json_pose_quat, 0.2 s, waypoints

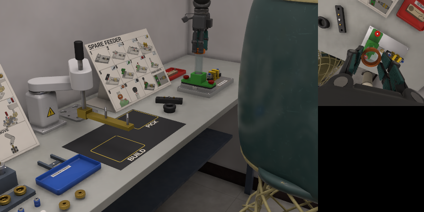R 585 -495 1062, 0 0 -100, 15 -99 0, 50. Base. Camera -132 960 1449, 50 -78 -38, -84 -54 0
{"arm": {"position": [0.585, -0.495, 1.062], "rotation": [0.000, 0.997, 0.077, 0.000], "gripper": 0.050}, "base": [0.000, 0.000, 0.000]}

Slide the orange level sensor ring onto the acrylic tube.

{"arm": {"position": [0.585, -0.495, 1.058], "gripper": 0.039}}
